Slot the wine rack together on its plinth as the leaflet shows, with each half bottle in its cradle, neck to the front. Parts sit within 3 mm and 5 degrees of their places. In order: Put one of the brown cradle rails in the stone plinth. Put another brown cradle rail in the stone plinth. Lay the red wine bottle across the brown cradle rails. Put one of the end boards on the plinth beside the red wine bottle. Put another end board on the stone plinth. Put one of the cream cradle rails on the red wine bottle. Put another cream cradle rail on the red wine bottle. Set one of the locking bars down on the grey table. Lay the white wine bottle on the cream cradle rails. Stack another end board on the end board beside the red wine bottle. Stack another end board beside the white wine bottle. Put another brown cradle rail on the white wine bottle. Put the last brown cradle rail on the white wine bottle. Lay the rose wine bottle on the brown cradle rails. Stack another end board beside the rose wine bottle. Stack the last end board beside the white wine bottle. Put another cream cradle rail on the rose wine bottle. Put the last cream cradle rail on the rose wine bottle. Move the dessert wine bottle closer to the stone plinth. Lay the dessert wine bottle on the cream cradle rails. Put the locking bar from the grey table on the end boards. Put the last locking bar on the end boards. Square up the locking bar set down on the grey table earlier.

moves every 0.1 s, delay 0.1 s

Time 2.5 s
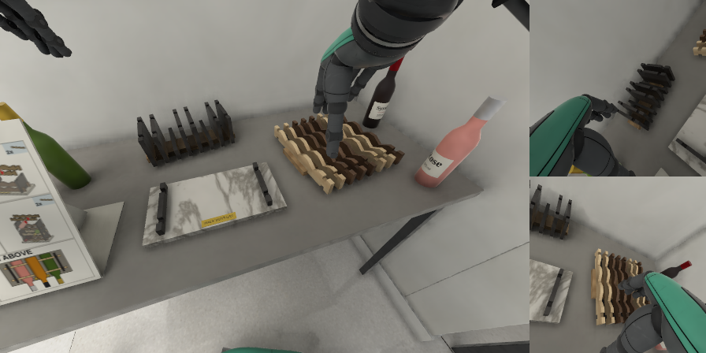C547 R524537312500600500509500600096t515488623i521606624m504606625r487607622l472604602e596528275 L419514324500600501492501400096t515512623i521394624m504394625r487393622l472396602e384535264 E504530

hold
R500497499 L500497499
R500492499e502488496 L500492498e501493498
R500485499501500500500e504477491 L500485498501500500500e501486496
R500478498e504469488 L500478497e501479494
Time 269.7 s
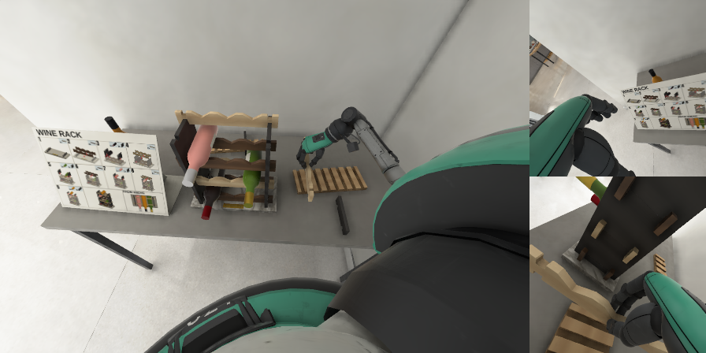C552 R545628371499600500400499509008t515536624i523559625m506558626r490542557l478542551e585582291 L368519297500600501544501410096t515512623i521394624m504394625r487393622l472396602e380540227 E473550

R514458492500518500500e514500482
R514459492500518500500
R514459492500518501500
R514459492499518500500
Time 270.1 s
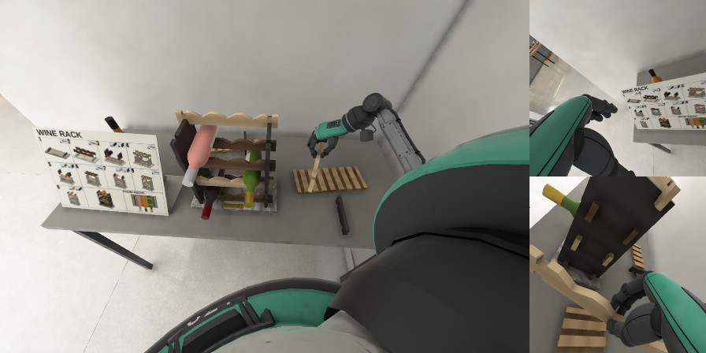C552 R551610367499600501406498535008t515536624i523559625m506558626r490542556l478542551e592582283 L368519297500600501544501410096t515512623i521394624m504394625r487393622l472396602e380540227 E473550

R514458492499518500500
R515458492500518500500
R515459491500518500500
R514459491500518500500
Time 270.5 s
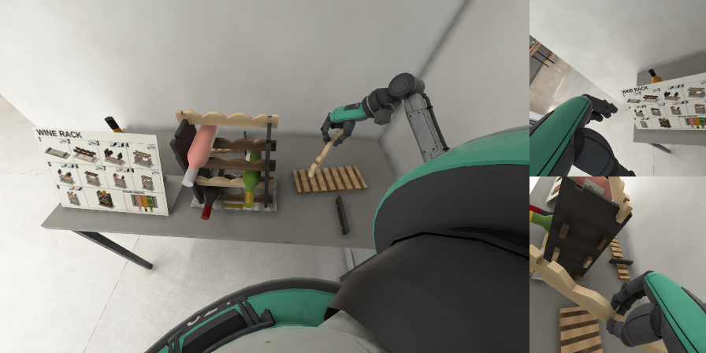C552 R557593364498600502419498558008t515536624i523559625m506558626r490542556l478542551e595581278 L368519297500600501544501410096t515512623i521394624m504394625r487393622l472396602e380540227 E473550

R514458492500518500500
R514458492499518500500
R514458492499518500500
R515458492500519500500
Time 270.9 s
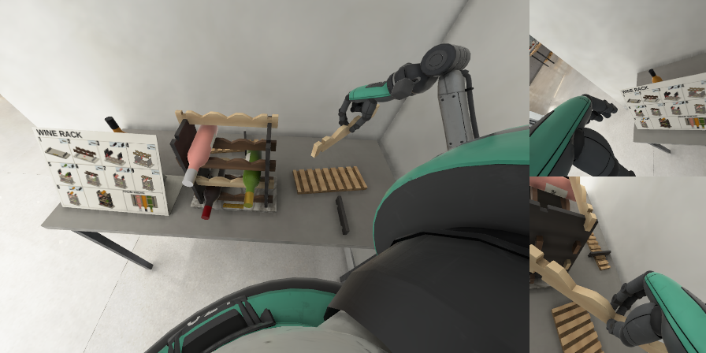C552 R563576360498600502437497577008t515536624i523559625m506558626r490542556l478542551e598579278 L368519297500600501544501410096t515512623i521394624m504394625r487393622l472396602e380540227 E473550

R514459492500518500500e514482506
R512465493500515500500t500511496e516480504
R509473494500511500500e514481503
R505485497500506500500e508489501
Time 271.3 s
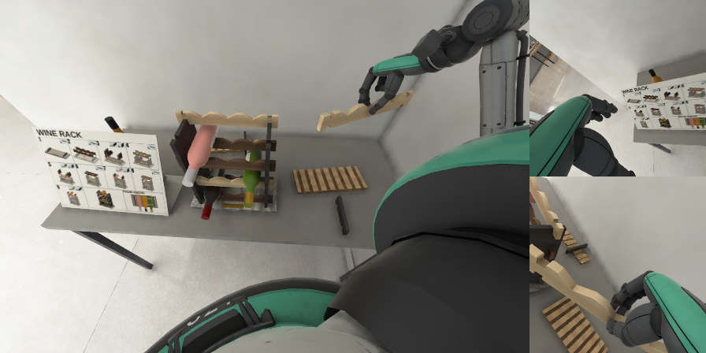C552 R568559357498600503458496591008t515536624i523559625m506558626r490542556l478542551e602572281 L368519297500600501544501410096t515512623i521394624m504394625r487393622l472396602e380540227 E473550

hold
R500499500
hold
hold
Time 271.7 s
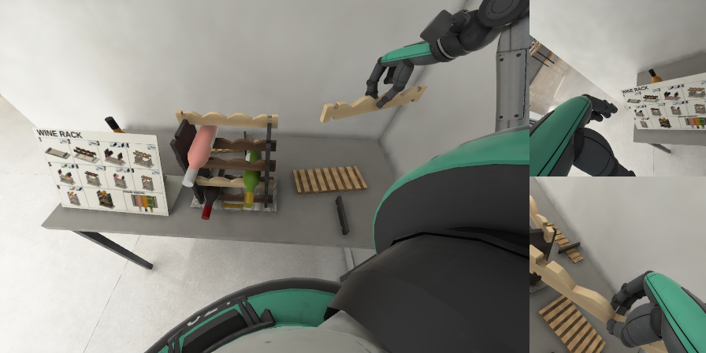C552 R569556356498600503463496593008t515536624i523559625m506558626r490542556l478542551e604570281 L368519297500600501544501410096t515512623i521394624m504394625r487393622l472396602e380540227 E473550

B502504500
B505512500
B510522500
B514530500
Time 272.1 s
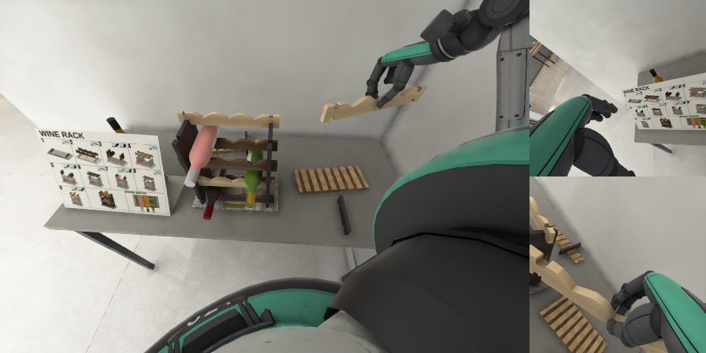C552 R569556356498600503463496593008t515536624i523559625m506558626r490542556l478542551e604570281 L368518297500600501544501410096t515512623i521394624m504394625r487393622l472396602e379540227 E473550

B518538500
B520545501
B523552501
B526557500
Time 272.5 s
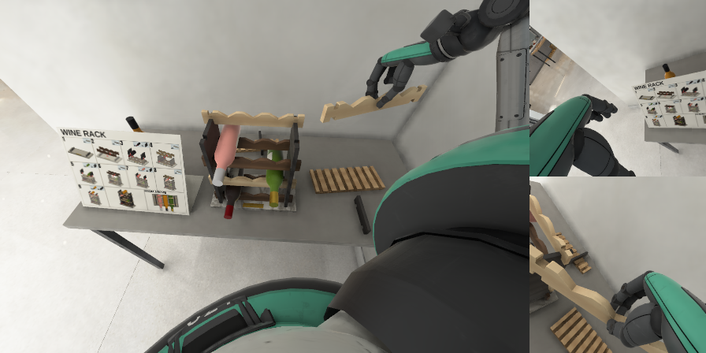C552 R569556356498600503463496593008t515536624i523559625m506558626r490542556l478542551e607570281 L368519297500600501544501410096t515512623i521394624m504394625r487393622l472396602e382540227 E473550

B529561500
B529563501
B530565501
B530566500
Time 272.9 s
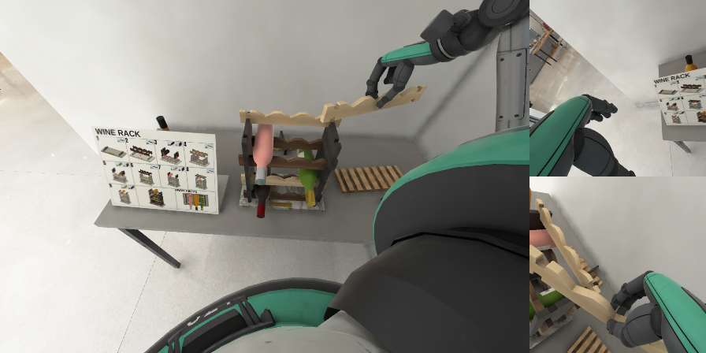C552 R569556356498600503463496593008t515536624i523559625m506558626r490542556l478542551e608570281 L368519297500600501544501410096t515512623i521394624m504394625r487393622l472396602e384540227 E473550

B530565500
B528562501
B527558501
B524553501
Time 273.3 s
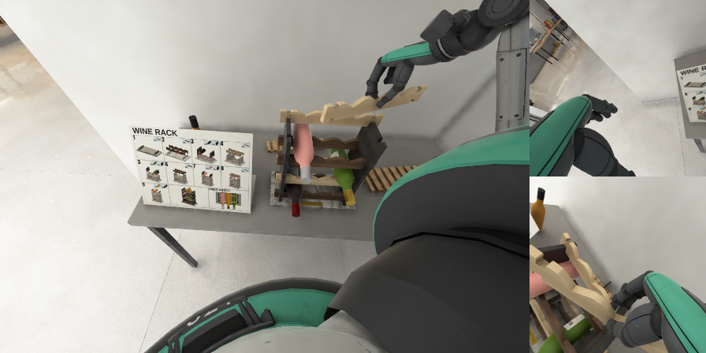C552 R570556356499600503463496593008t515536624i523559625m506558626r490542556l478542551e608570281 L368519297501600501544501410096t515512623i521394624m504394625r487393622l472396602e384540227 E473550

B522547500
B518540500
B515532500
B511523501
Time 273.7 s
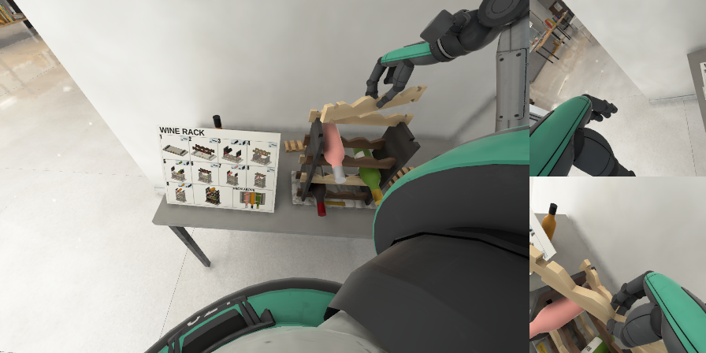C552 R570555356499600503463496593008t515536624i523559625m506558626r490542556l478542551e607570281 L368519297501600501544500410096t515512623i521394624m504394625r487393622l472396602e383540227 E473550

B507515500
hold
hold
hold
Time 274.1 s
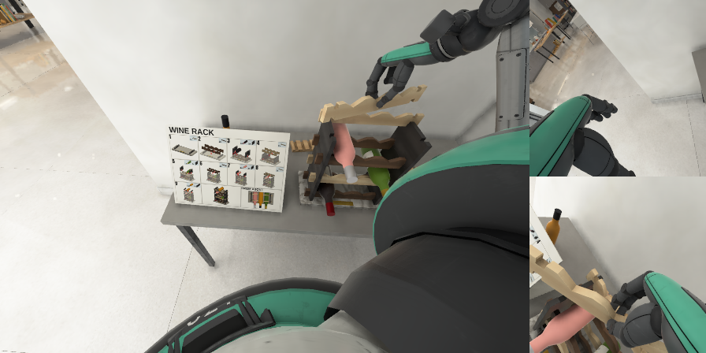C552 R570555356499600503463496593008t515536624i523559625m506558626r490542556l478542551e605570281 L368519297501600501544500410096t515512623i521394624m504394625r487393622l472396602e381540227 E473550

hold
hold
hold
hold
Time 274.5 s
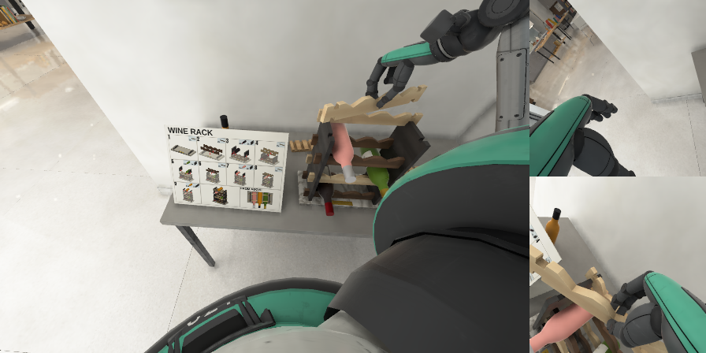C552 R569556356498600503463496593008t515536624i523559625m506558626r490542556l478542551e604570281 L368519297500600501544501410096t515512623i521394624m504394625r487393622l472396602e380540227 E473550

hold
Rt499511497
hold
hold
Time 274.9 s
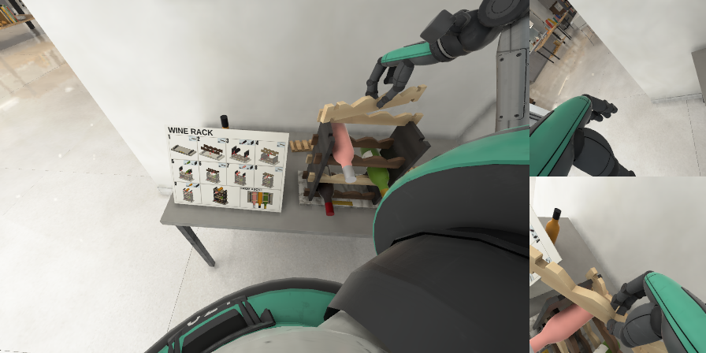C552 R569556356498600503463496593008t514536624i523559625m506558626r490542556l478542551e604570281 L368519297500600501544501410096t515512623i521394624m504394625r487393622l472396602e380540227 E473550

R502504498500504500500
R507511495500510500500
R511516493500514500500
R513517493500515500500
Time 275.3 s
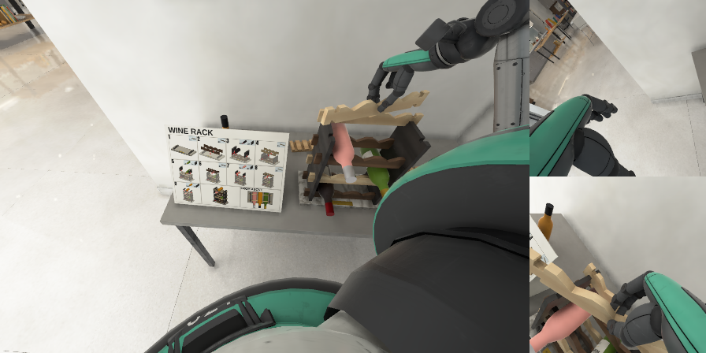C552 R572559354498600504471496596008t514536625i523559625m506558626r490542556l478542551e604572279 L368519297500600501544501410096t515512623i521394624m504394625r487393622l472396602e380540227 E473550

R513517494500515500500
R512518494500515500500
R511517493500515500500
R510516494500514500500
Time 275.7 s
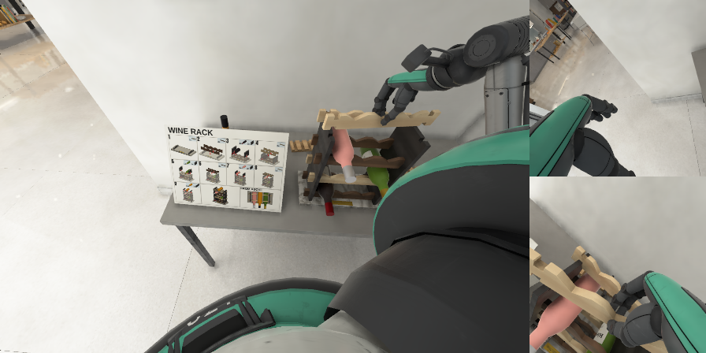C552 R577566352499600504493496600008t514536625i523559625m506558626r490542556l478542551e601578272 L368519297500600501544501410096t515512623i521394624m504394625r487393622l472396602e380540227 E473550

R507511496500509500500
R504505498
R501500499500501499500
hold
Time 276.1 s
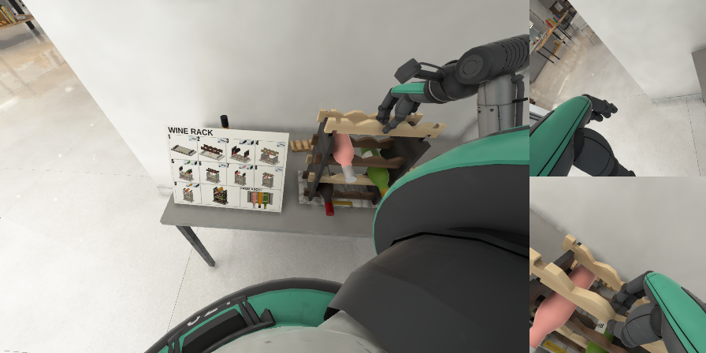C552 R579570350499600505504495600008t514536625i523559625m506558626r490542556l478542551e600581267 L368519297500600501544501410096t515512623i521394624m504394625r487393622l472396602e380540227 E473550

hold
hold
hold
R500502502499502499500
R499504503498504498500
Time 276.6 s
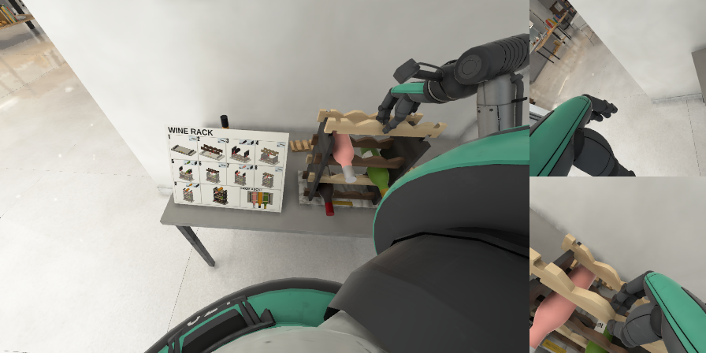C552 R579570350500600504504496600008t514536625i523559625m506558626r490542556l478542551e600581267 L368519297500600501544501410096t515512623i521394624m504394625r487393622l472396602e380540227 E473550

R499507502
R499509500
R500510499t501511497
R500509499
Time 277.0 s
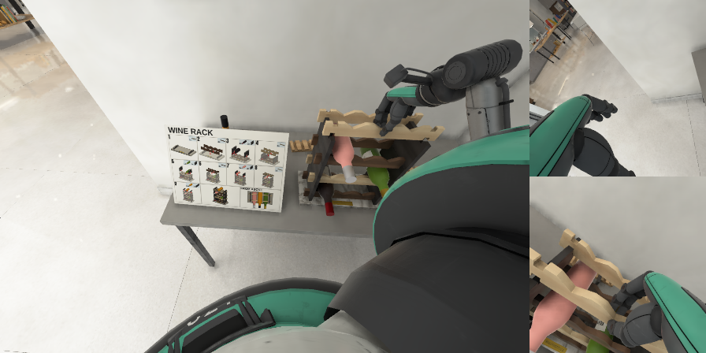C552 R579573351501600503508497600008t514536625i523559625m506558626r490542556l478542551e600580266 L368519297500600501544501410096t515512623i521394624m504394625r487393622l472396602e380540227 E473550

R500509500
R500508500
R500506500
R500503500
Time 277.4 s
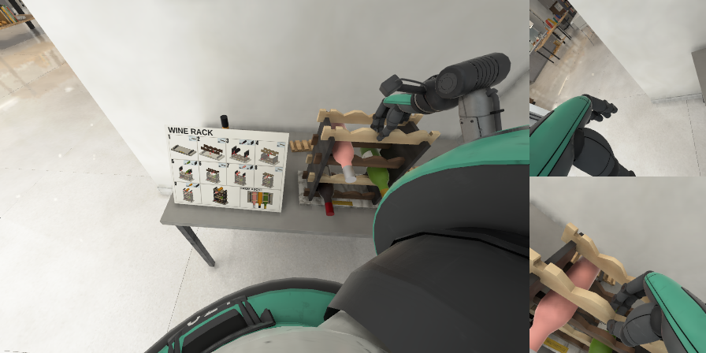C552 R579577351501600503508497600008t514536625i523559625m506558626r490542556l478542551e599582264 L368519297500600501544501410096t515512623i521394624m504394625r487393622l472396602e380540227 E473550

hold
R500500500
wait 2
R500500500t500506498i500498499m500496498
Rt500501500i500500501m500499500
Rt500499500i500501500m500501500
Rt500499500i500502500m500502500
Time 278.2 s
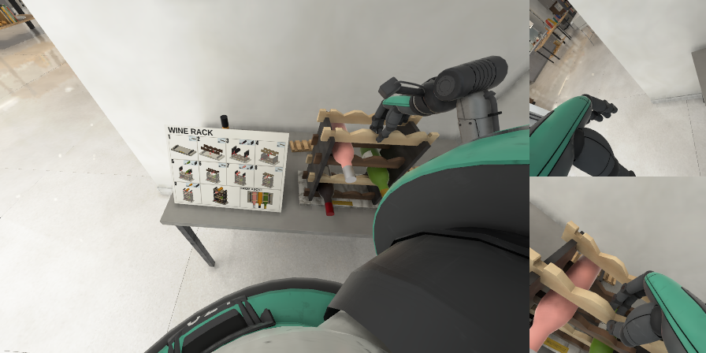C552 R579578351501600503508497600010t514535625i524559626m506559626r490542556l478542551e599582263 L368519297500600501544501410096t515512623i521394624m504394625r487393622l472396602e380540227 E473550

Rt500498500i500502500m500502500
Rt500497500i500503500m500503500
Rt500494500i500505500m500505500r500500503l501498502
Ri500504500r500499504l500499503
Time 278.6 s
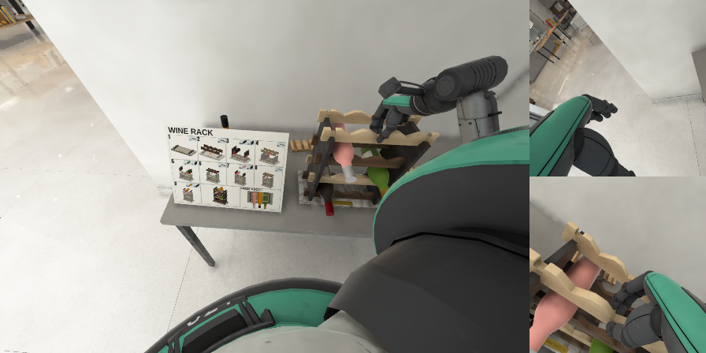C552 R579578351501600503508497600015t514532625i523562625m506562626r490542556l478542551e599582263 L368519297500600501544501410096t515512623i521394624m504394625r487393622l472396602e380540227 E473550

Rt501497499i500502500r501497504l500498506
Rr500499505
Rt501500500r500499505l500500503
Rr500501503l501500502
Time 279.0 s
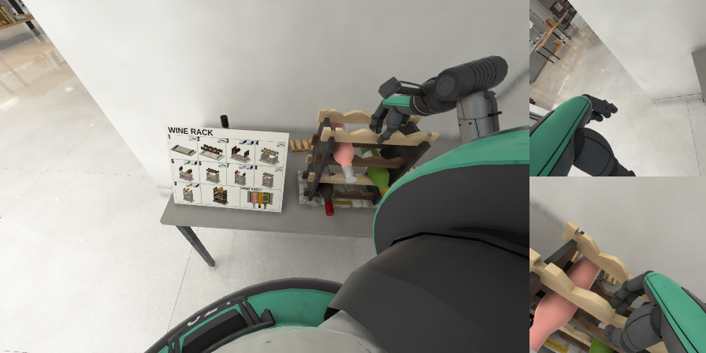C552 R579578351501600503508497600022t515528624i523565625m506565626r490540562l478539557e599582263 L368519297500600501544501410096t515512623i521394624m504394625r487393622l472396602e380540227 E473550

R500491500r500500502
R499476500r500500502
R491468504t500495500i500505500m500505500l500500501
R477472511499499500500t500490500i500511500m500511500
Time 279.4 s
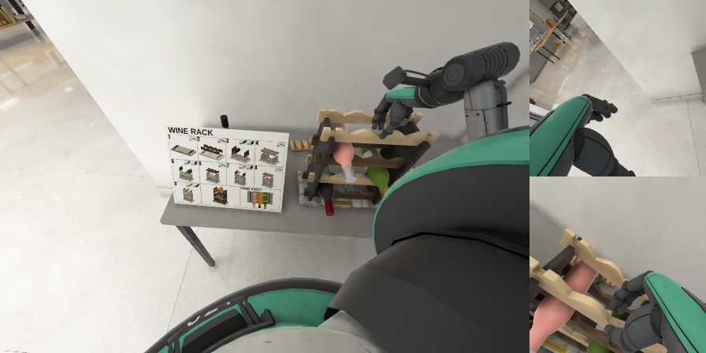C552 R579572351501600503508497600023t515528625i523565625m506566626r490540566l479539559e600581266 L368519297500600501544501410096t515512623i521394624m504394625r487393622l472396602e380540227 E473550

R463480519t500488499i500513500m500513499
R455487523500498500500e509470538
R451491525501498500500t500495500m500504500
R449493525501498500500
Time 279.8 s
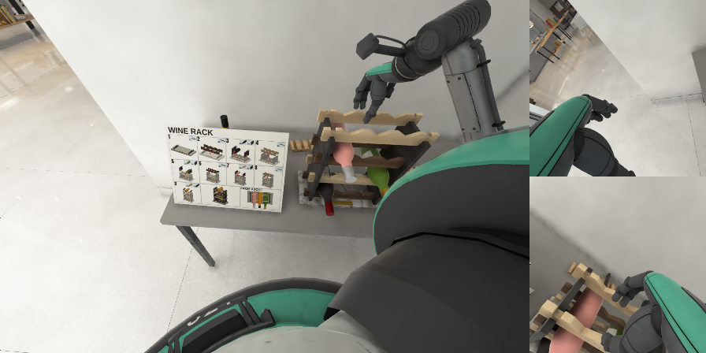C552 R563564359501600502505498600048t515516624i524579625m506579625r490540566l478539560e604571281 L368519297500600501544501410096t515512623i521394624m504394625r487393622l472396602e380539227 E473550

R451492523501498500500
R455493521500498501500
R459495521e486476532
R457497522501498502500e470498534
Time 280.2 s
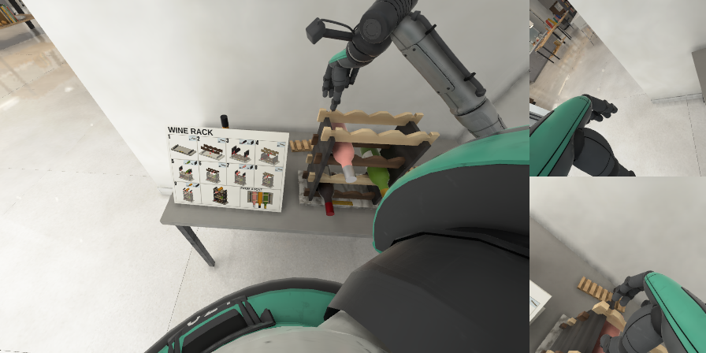C552 R544562369502600501502499600051t515514625i524579625m506580626r490540566l478539560e605553297 L368519297500600501544501410096t515512623i521394624m504394625r487393622l472396602e380539227 E473550

R452499523
R448502524501497501500
R446505524500497500500
R446510524500497500500
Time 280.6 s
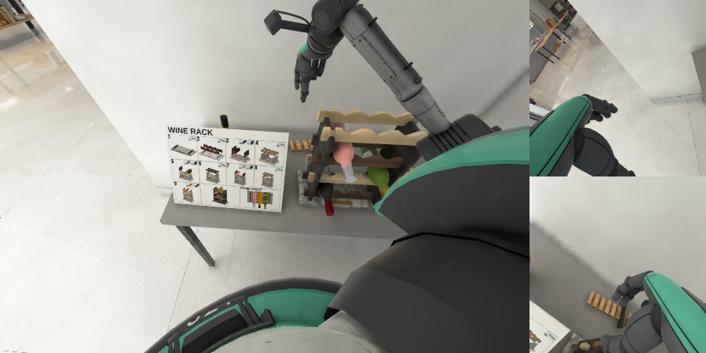C552 R524562378501600501500499600051t515514625i524579625m506580626r490540566l478539560e589555312 L368519297500600501544501410096t515512623i521394624m504394625r487393622l472396602e380540227 E473550

R447514523501497501500
R449518522501497501500
R451520522501497501500
R451522522501497501500
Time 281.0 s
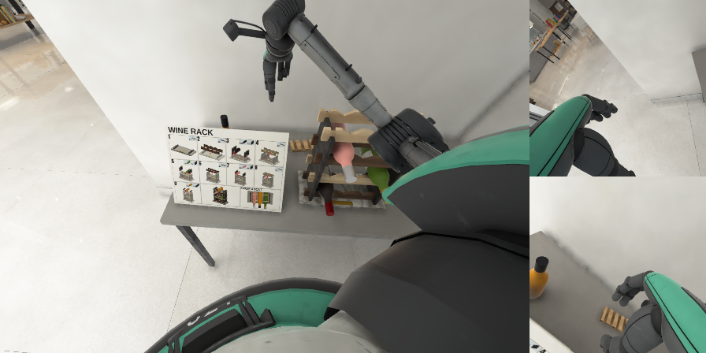C552 R504568388501600500497500600051t515514625i524579625m506579626r490540566l478539560e570558320 L368519297500600501544501410096t515512623i521394624m504394625r487393622l472396602e380540227 E473550

R451523522501497501500
R450523522
R450523522501497500500
R451523521
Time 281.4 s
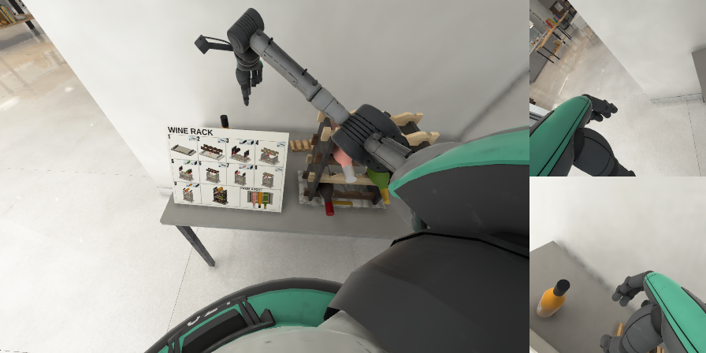C552 R484577398500600500494500600051t515514625i524579625m506579626r490540566l478539560e551558324 L368519297500600501544501410096t515512623i521394624m504394625r487393622l472396602e380540227 E473550

R453522520502497501500
R460518517
R470513513501498501500
R482507506
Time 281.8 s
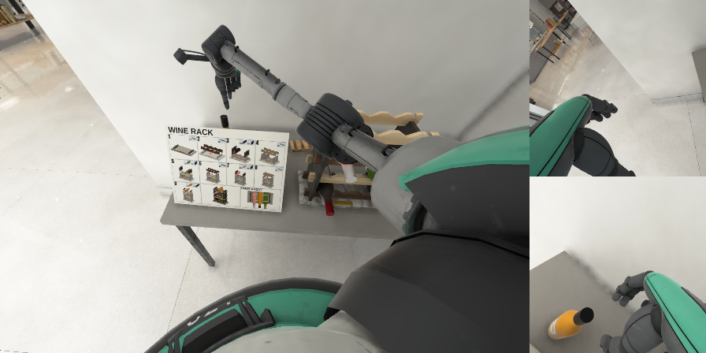C552 R467585407500600500491500600051t515514625i524579625m506579626r490540566l478539560e532552323 L368519297500600501544501410096t515512623i521394624m504394625r487393622l472396602e380540227 E473550

R492503501
hold
hold
hold
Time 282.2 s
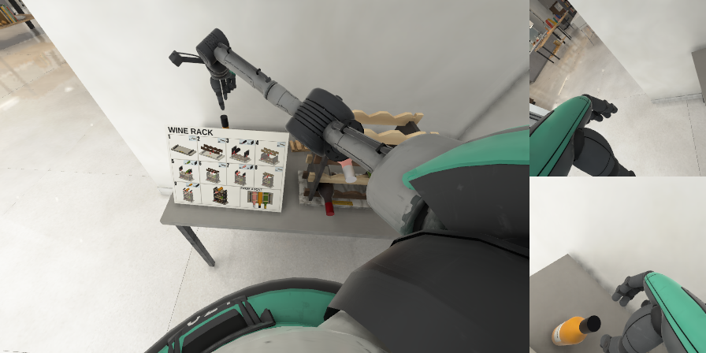C552 R464587408500600500490499599051t515514625i524579625m506579626r490540566l478539560e527550323 L368519297500600501544501410096t515512623i521394624m504394625r487393622l472396602e380540227 E473550

hold
hold
R499501500
hold
hold
